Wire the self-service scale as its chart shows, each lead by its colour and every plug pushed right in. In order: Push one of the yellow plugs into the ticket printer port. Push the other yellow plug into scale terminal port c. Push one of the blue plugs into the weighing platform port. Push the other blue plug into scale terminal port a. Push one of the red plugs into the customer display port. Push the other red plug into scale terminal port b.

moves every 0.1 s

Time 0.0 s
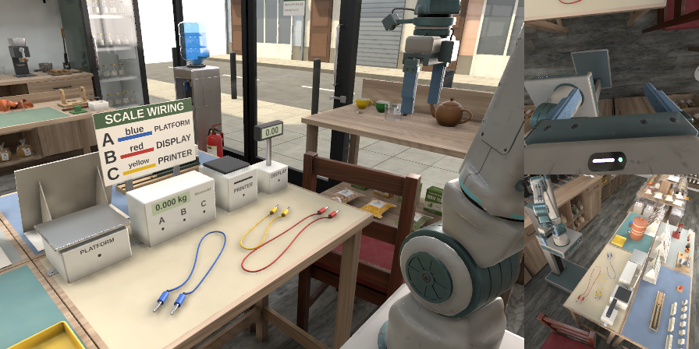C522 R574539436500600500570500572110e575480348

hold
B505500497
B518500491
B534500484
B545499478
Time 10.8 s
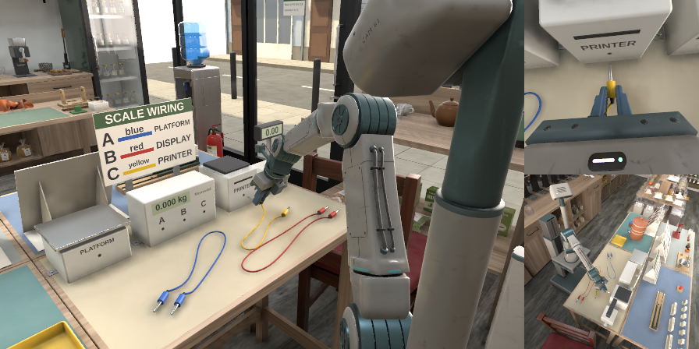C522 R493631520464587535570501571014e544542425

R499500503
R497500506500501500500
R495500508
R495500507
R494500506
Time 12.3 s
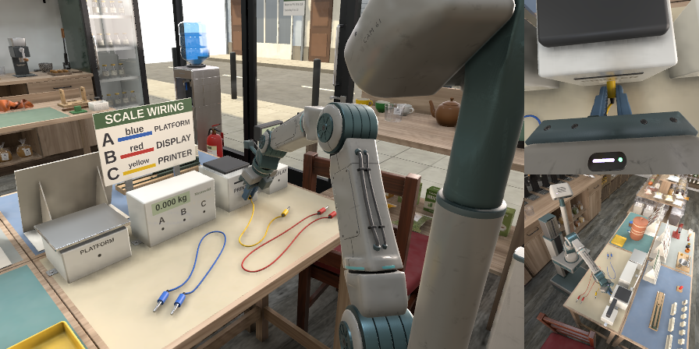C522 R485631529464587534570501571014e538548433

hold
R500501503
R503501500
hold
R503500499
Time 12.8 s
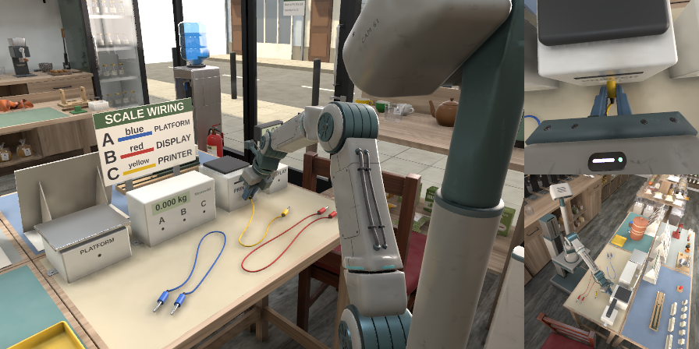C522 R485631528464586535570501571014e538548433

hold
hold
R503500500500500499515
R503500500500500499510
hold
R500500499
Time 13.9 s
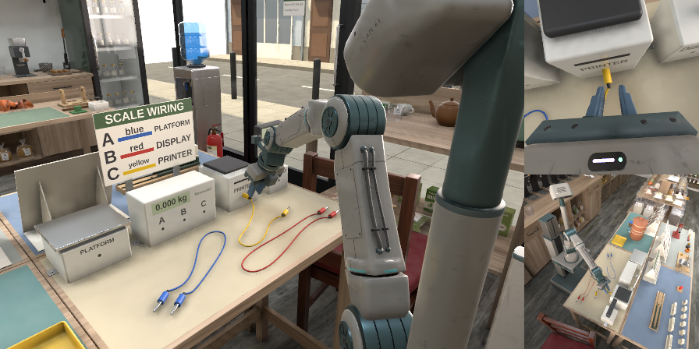C522 R491625524470587540580500560024e538542423

R517492484500525500500
R519494485500526500500
R520497485500526500500
R520499486500526500500
R520501486499526499500
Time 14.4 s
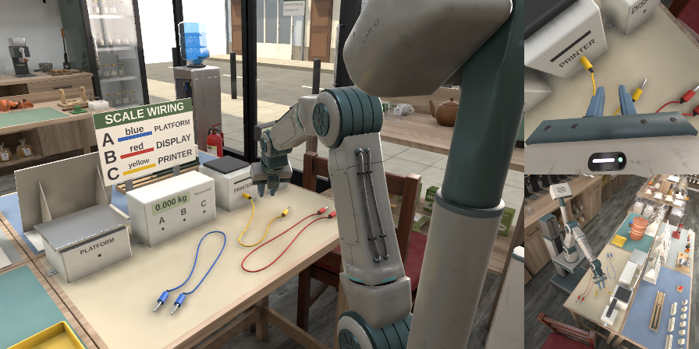C522 R501623515491586550599501516024e532536410

R520503487499525499500
R520505487500525500500
R518508489500522500500
R513511495500518500500
R508509499500512500500
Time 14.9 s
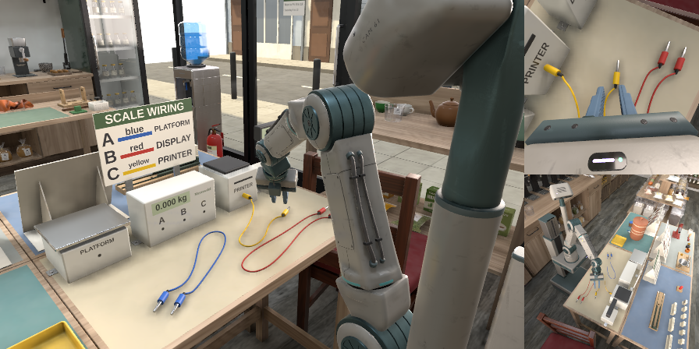C522 R511626510512587548597501475024e527536406

R504504500
R501501500
hold
hold
hold
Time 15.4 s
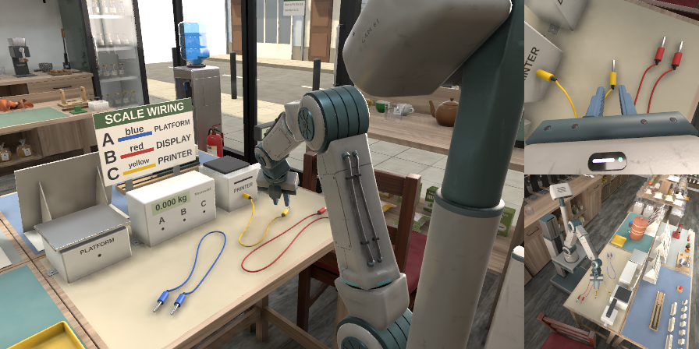C522 R512627510514587548596500471024e526537407

R502509505500504500500
R504519511499507500500
R505525515499507500500
R506524513500506500500
R505519509
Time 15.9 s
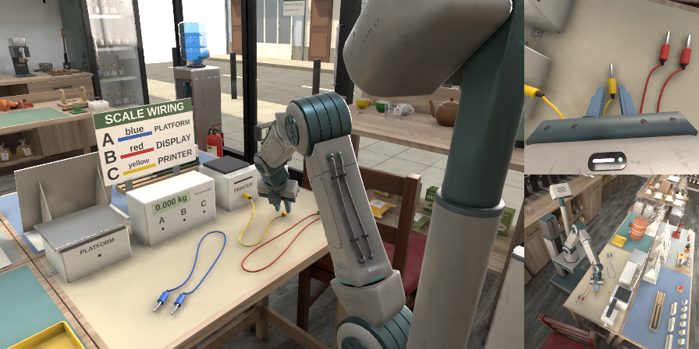C522 R514636515519587545592500461024e520541414

R503514506
R502507503
R500502501500500500500
hold
R500501501500500500477
hold
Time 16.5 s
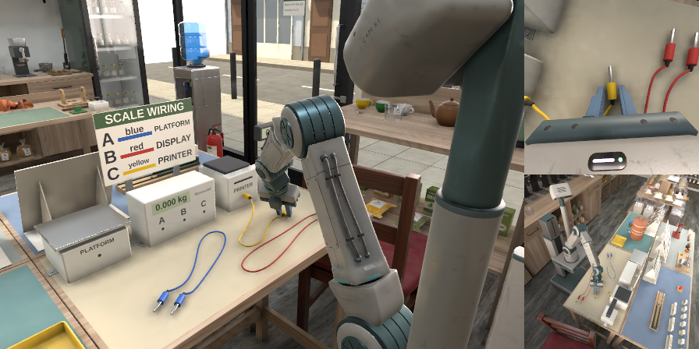C522 R514640516519587546592500461015e519543417

hold
hold
R500496500500499500500
R499485499500497500500
R496476498500494500500
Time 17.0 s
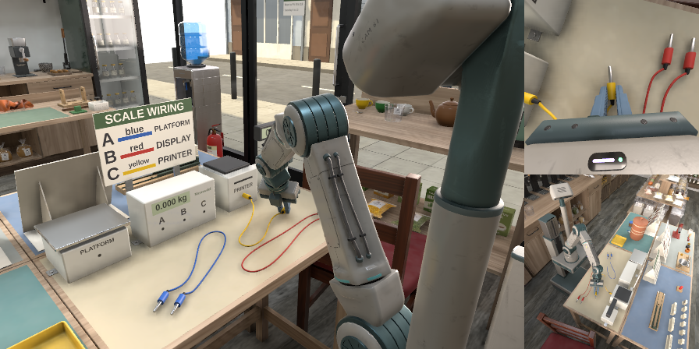C522 R514636516518587546593500464014e521542415

R493474496500490500500
R493480497500490500500
hold
hold
R500500501
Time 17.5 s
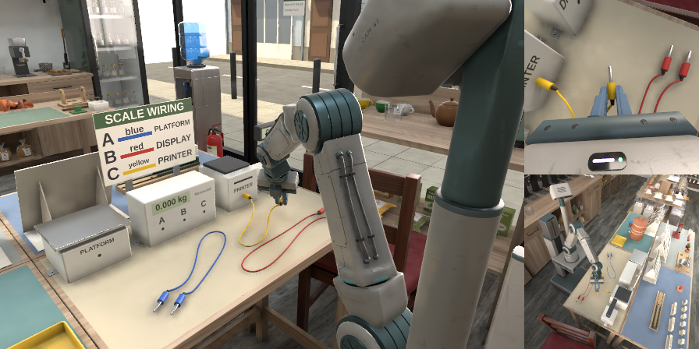C522 R512629515513587548596500473014e525539412

hold
R494497496500496500500
R483492488500491500500
R474488481500485500500
R468489477500478500500
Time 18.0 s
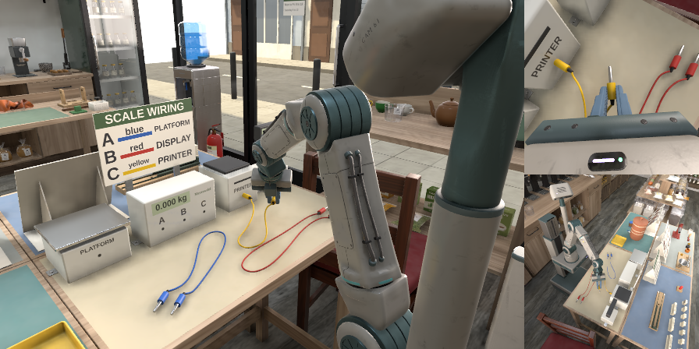C522 R506626511507587549599500486014e527537407

R465491475500475500500
R464492474500474500500
R463496475500474500500
R463501474500474501500
R463506474500474501500
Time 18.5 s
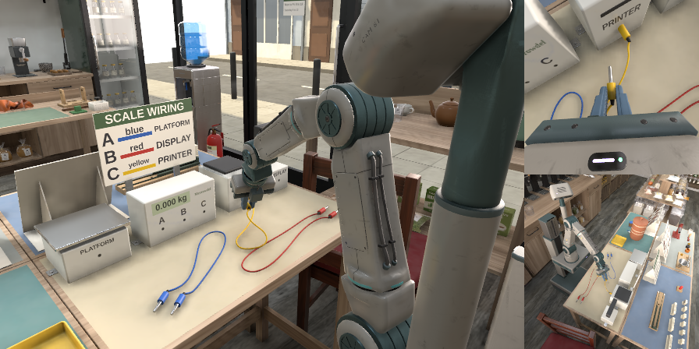C522 R484624496481586546593500538014e533533400

R463509473500474500500
R464512479500475500500
R467513489500478501500
R473512500500483501500
R481510507500490500500
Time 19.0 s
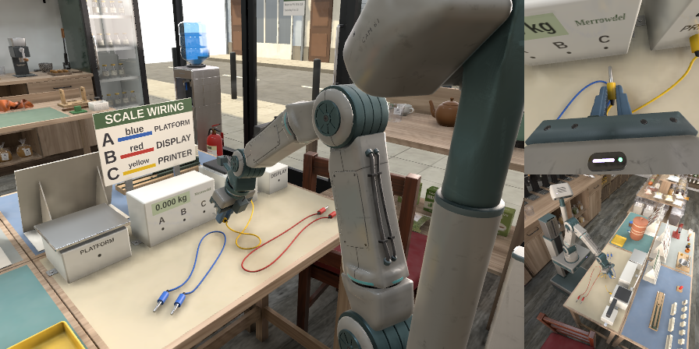C522 R468629489465586537572500569014e533535405

R489506508500496500500
R495502504
R499500501
R500500500500500500500
hold
R499500503
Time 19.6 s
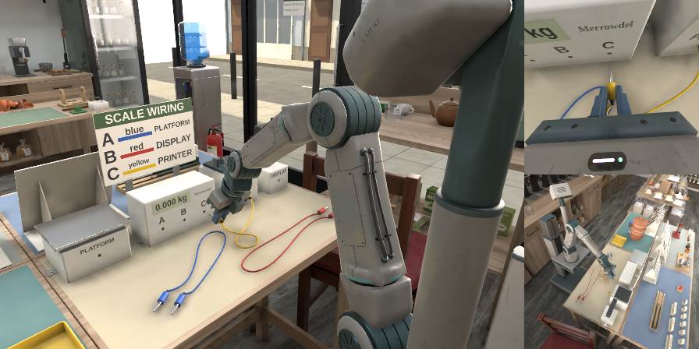C522 R465631491464586535570500572014e531536408

R496500507500499500500
R494500508
R493500507
R493500506
R493500506
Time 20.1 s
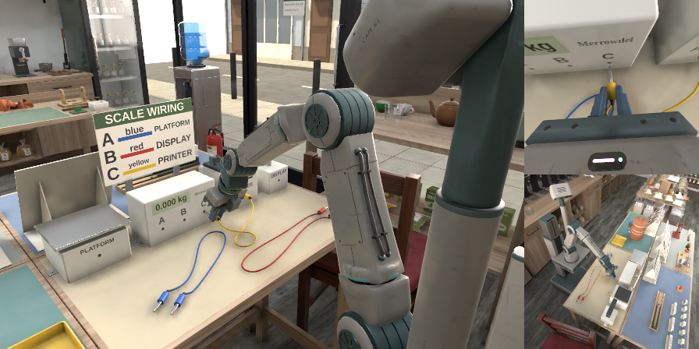C522 R462631494464586535569500572014e529538412

R493500506
R493500506
R492500507
R491500509
R490500510
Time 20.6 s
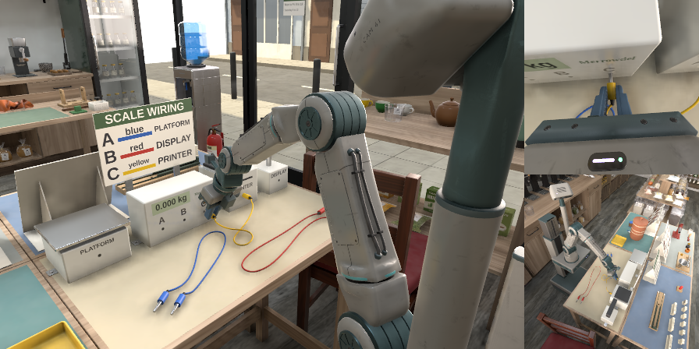C522 R459631498464587535569500572014e526540415

R489500510
R489500510
R491501509
R494501507
hold
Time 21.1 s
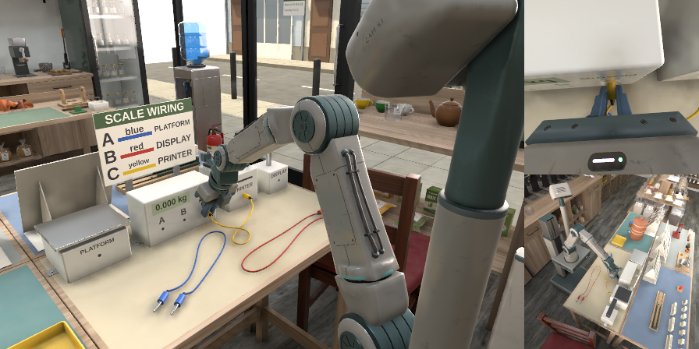C522 R456631500464587534569500572014e524542417

hold
R497502502
R501502499
R501502498
hold
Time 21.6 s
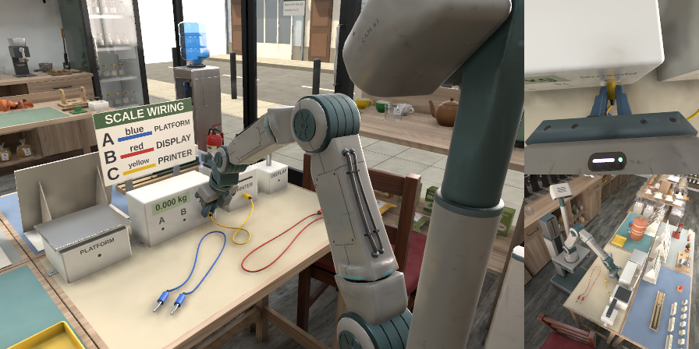C522 R456631500463586535569500572014e525541417

hold
R501501498499500500514
R501501498499500500510
hold
hold
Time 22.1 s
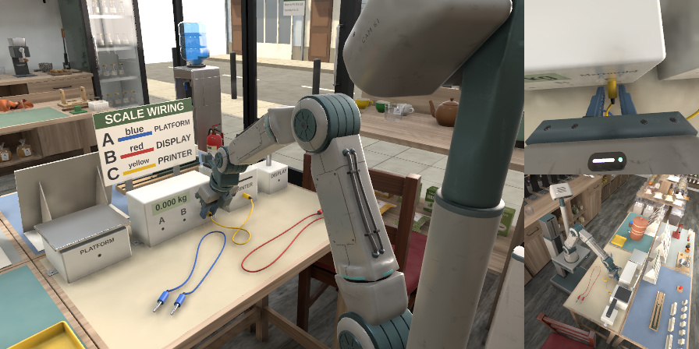C522 R456632500463586535569501572024e525541417

R503495496500499500500
R509485487500497500500
R511480479500490500500
R507483473500481500500
R501490472500476500500
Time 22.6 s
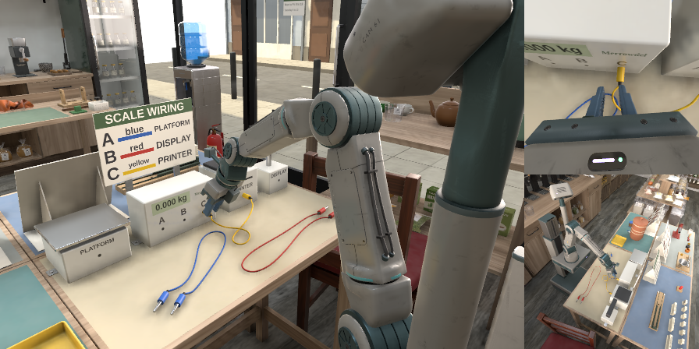C522 R460625490457586527554500584024e532537411

R495493471500473500500
R492496470500472500500
R492499470499473500500
R493500468499473500500
R493500468500473500500
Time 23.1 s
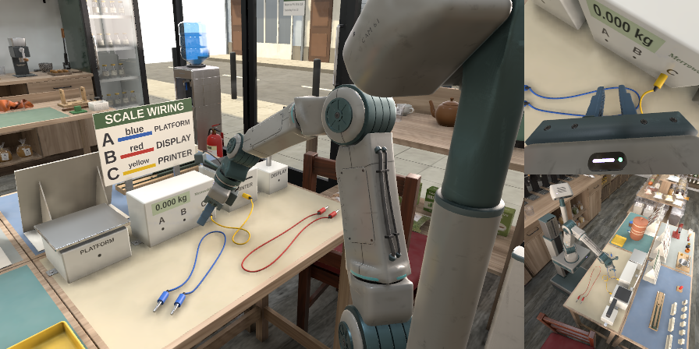C522 R456623474450586503506500600024e538536411

R492499469500473500500
R491499470500473500500
R490499471500472499500
R490499470499473499500
R490500469499473500500
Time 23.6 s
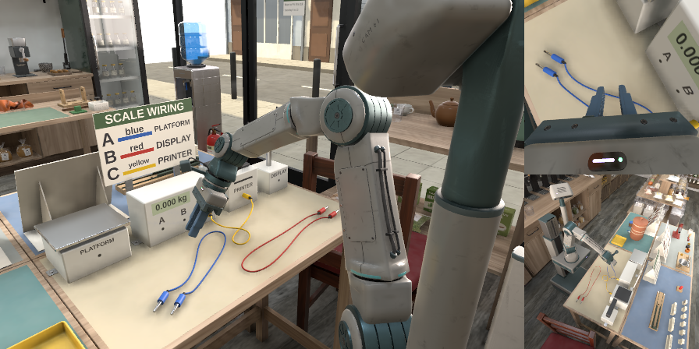C522 R451623457455587478457501590024e537537414

R491502469500473500500
R491502469500473500500
R492501469500473500500
R493501471500473500500
R492500471500473500500
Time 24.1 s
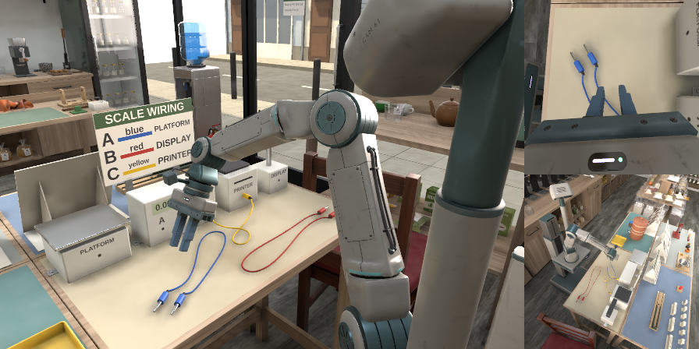C522 R447623442470587461421500562024e533540419

R492502471499473500500
R493503471499474500500
R494505473500477500500
R495508477500483500500
R497508483500489500500
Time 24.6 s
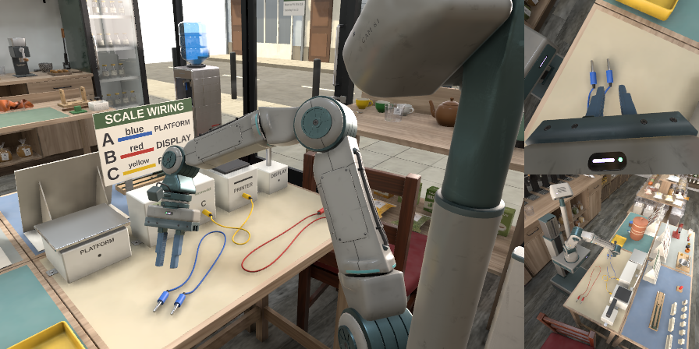C522 R444626427490587451402500520024e527544424

R499505493
R500501498
hold
hold
R500511495500501500500
R499522490500502500500
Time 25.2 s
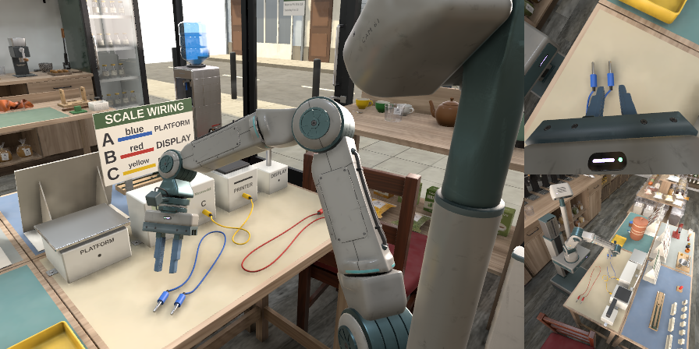C522 R444629425491587451402500519024e525545424

R498526487500502500500
R498524488
R498520490
R498515494
R499507497
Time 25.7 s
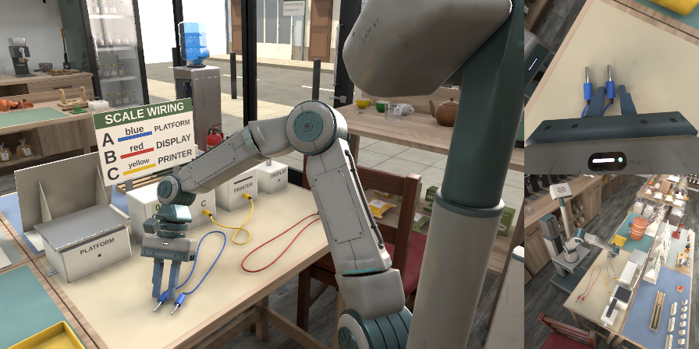C522 R443640419490587451402501520024e523547426

hold
R500504499500501500476
hold
hold
hold
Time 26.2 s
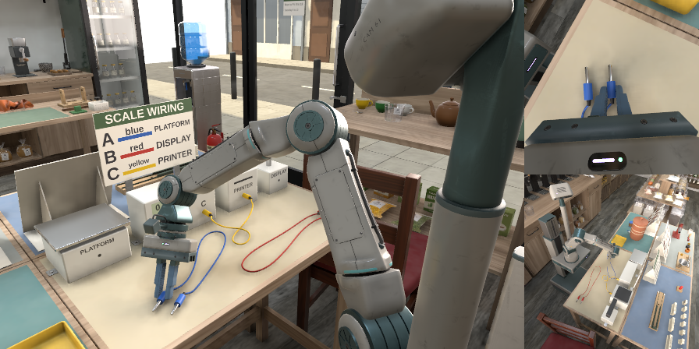C522 R443640419490587451402500521014e523547426

R499498499500501500500
R499489500500503500500
R497478501500506500500
R493473502500510500500
R492479502500510500500
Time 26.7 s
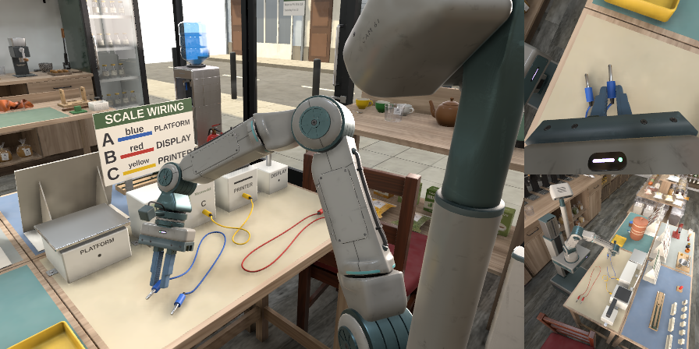C522 R440631420485587453405500532014e525544422

R496489501
hold
hold
hold
R494500502500508500500
R488499504500516500500
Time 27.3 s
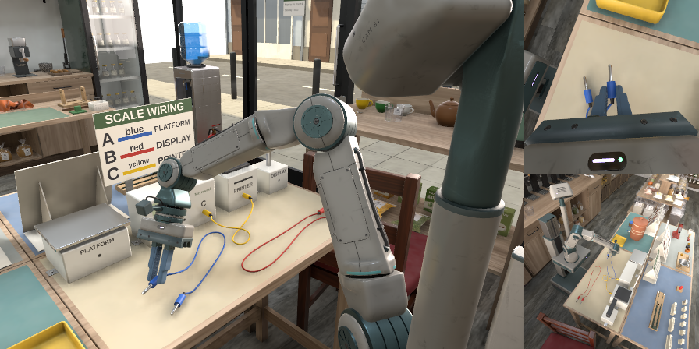C522 R439630420481587454408500538014e526542420

R486499505500521500500
R487498506500525500500
R487498506500527500500
R486498504500527500500
R485499504501527500500
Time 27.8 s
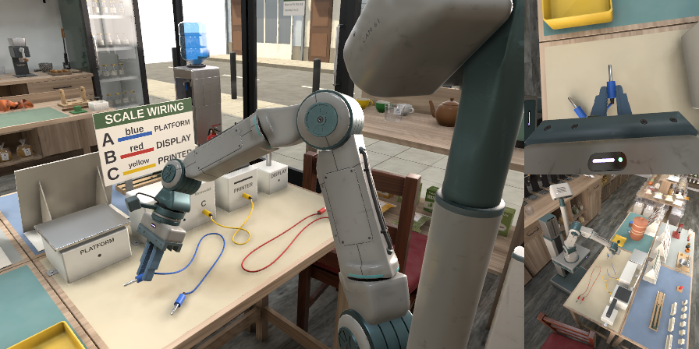C522 R432629423463587466434501575014e527539413

R485499506501527500500
R486499506500527500500
R486499506500527501500
R486499505501527501500
R486500505500528500500
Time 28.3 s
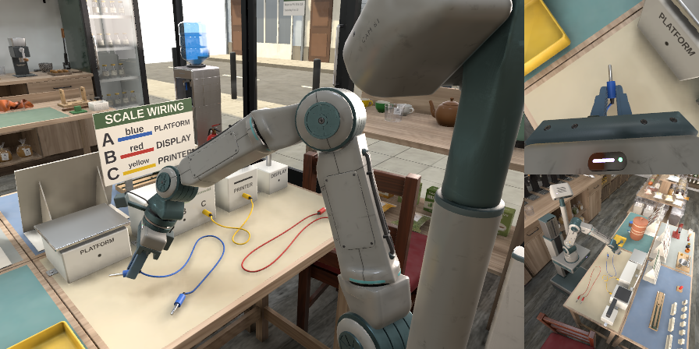C522 R425629426452587487474501597014e525536404

R486501506500528500500
R486501507500527500500
R487501507500527500500
R488501507500528500500
R488501507500528500500
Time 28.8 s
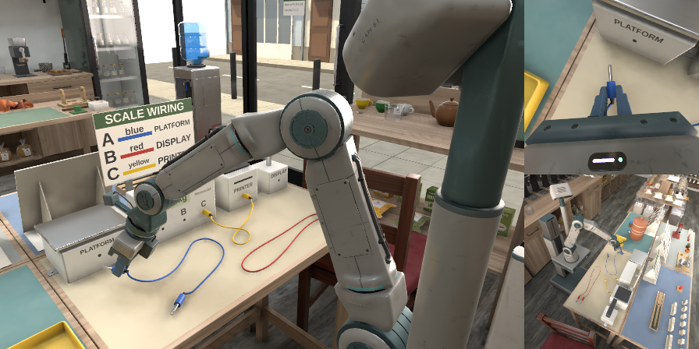C522 R417629429452587514530501596014e517536395

R489501508501527500500
R490502508501526500500
R492502508500523500500
R493504508500516500500
R494505508500510500500
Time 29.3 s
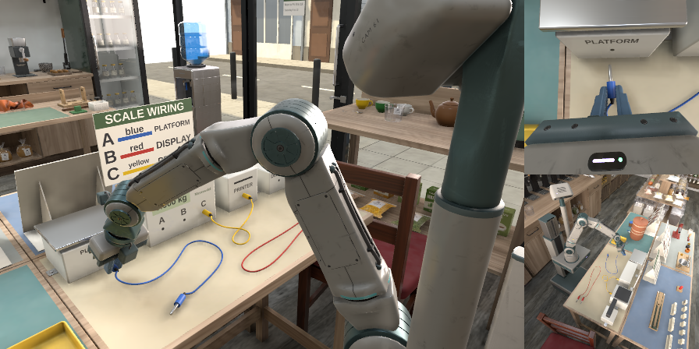C522 R412630433463587533566500575014e507539387

R496504505
hold
hold
hold
R497499504500501500500
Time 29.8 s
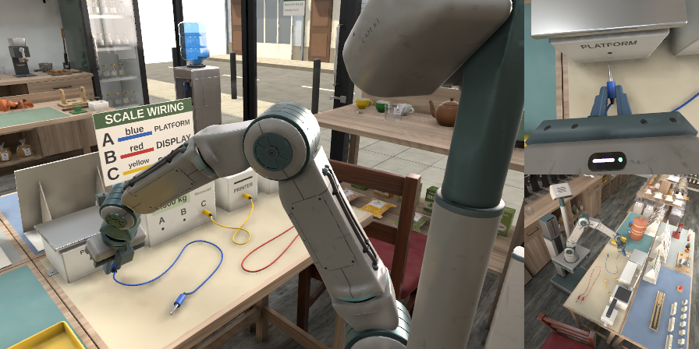C522 R410632435464587534569500572014e505540387

R494498508
R493499509
R494499507
R494499506500500501500
R494500506
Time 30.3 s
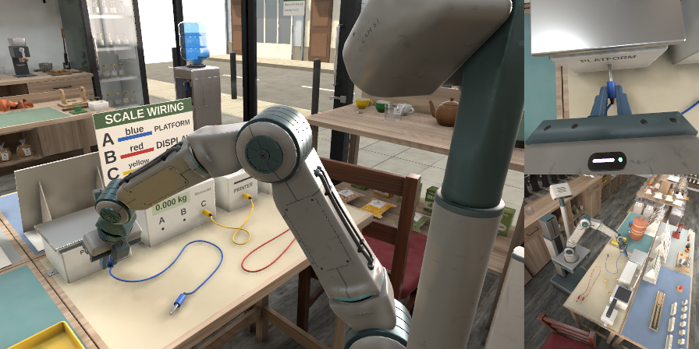C522 R407631439464587535570501572014e502542389

R494500506
R493499507
R492499508
R491498509
R489499510
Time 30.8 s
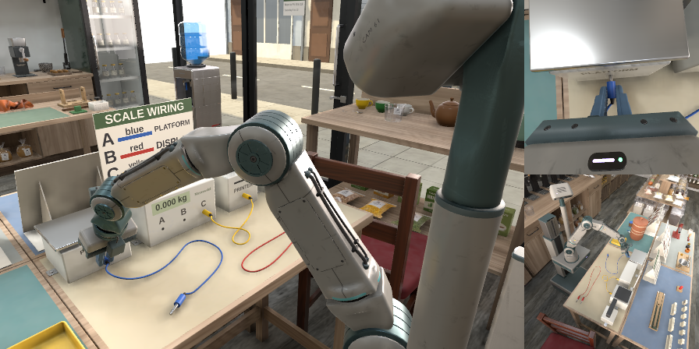C522 R403631442465587534570500571014e499544392

R489499510
R489499510
R491499508
hold
hold
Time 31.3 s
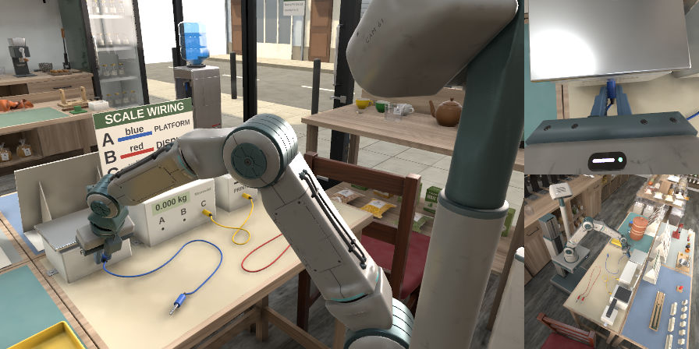C522 R402631444465587534570500571014e496546393

R496500502
R499500500
R500500499
hold
hold
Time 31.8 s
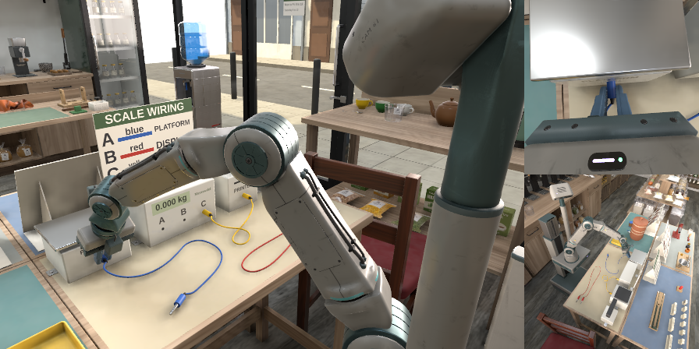C522 R402631444464587534570501572014e497545393

R500500501500500500515
R500500501500500500510
R500500500
hold
R505495496500498500500
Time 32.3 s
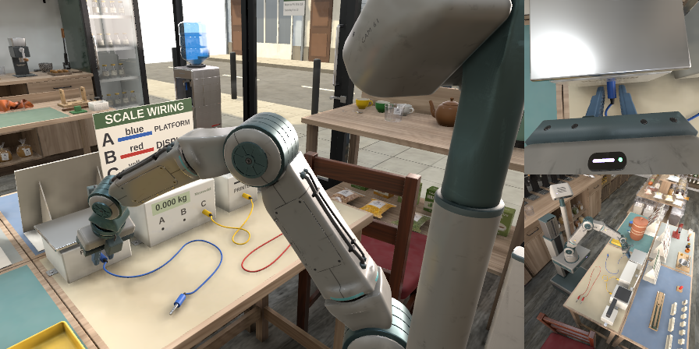C522 R402631443464587534570501572024e497545393

R514486491500496500500
R519480487500489500500
R520484487500480500500
R519490491500475500500
R521493492500473500500
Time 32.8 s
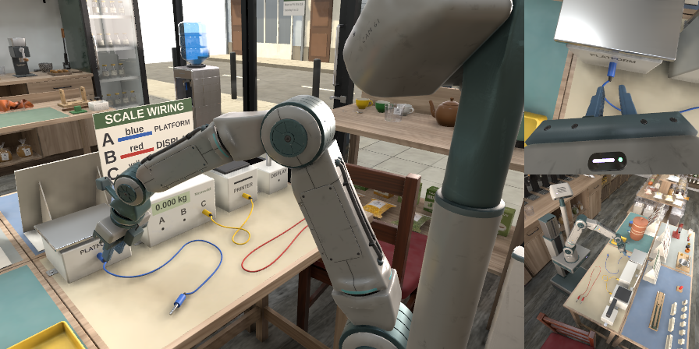C522 R411624438455586522544500590024e511538394

R522494492500472500500
R523495493500472500500
R524498493500472500500
R525500493500471500500
R525501493499471500500
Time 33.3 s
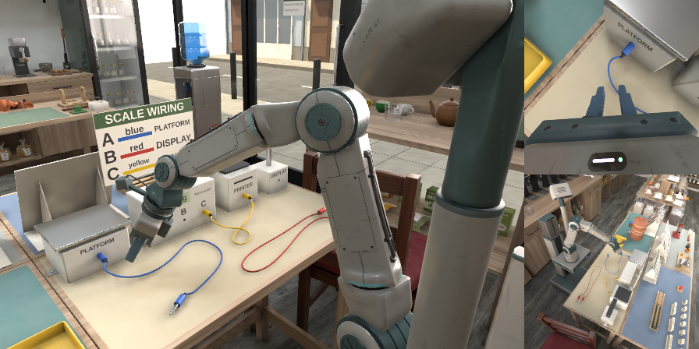C522 R424622434450586497493500600024e525535400

R524501493499472500500
R524501493500472500500
R524502492500471500500
R524502493500471499500
R523501494500472499500
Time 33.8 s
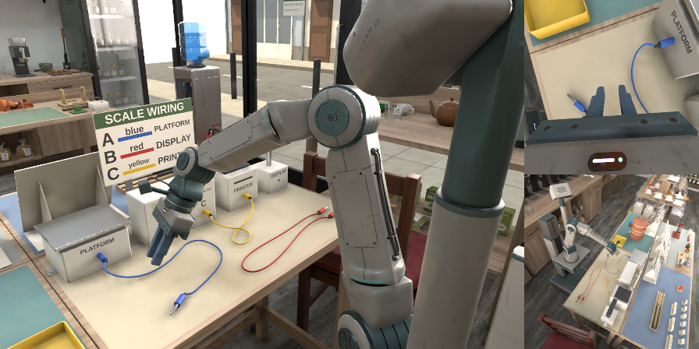C522 R437623430459587472444500583024e531535405

R523500494500472500500
R525502493500472500500
R525503493500472500500
R524504492500473500500
R520506492500476499500
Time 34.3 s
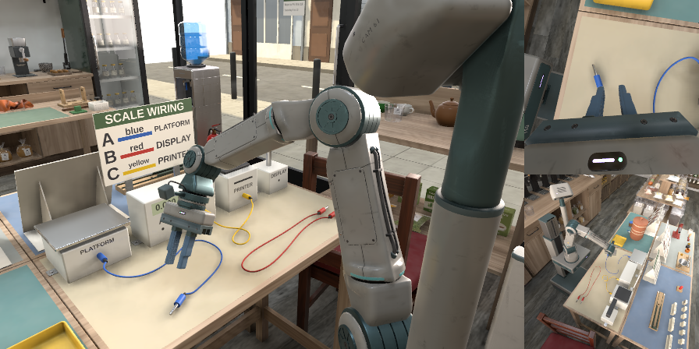C522 R450624426477587455411500545024e532537410

R516509491500481499500
R510509492500487500500
hold
R501501499
hold
hold
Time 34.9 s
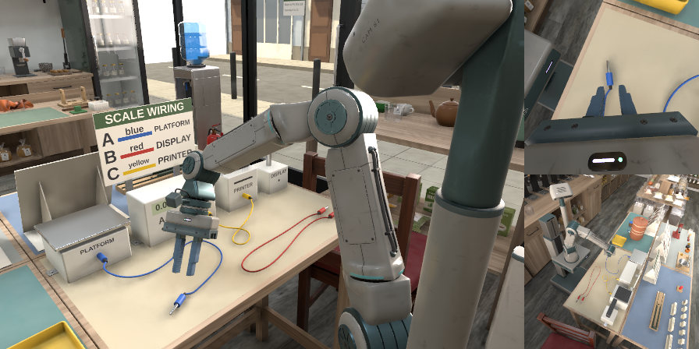C522 R454627424485587453405500531024e532538412

R499510494500499499500
R498520489500497499500
R497525486
R497525486500498500500
R498520489
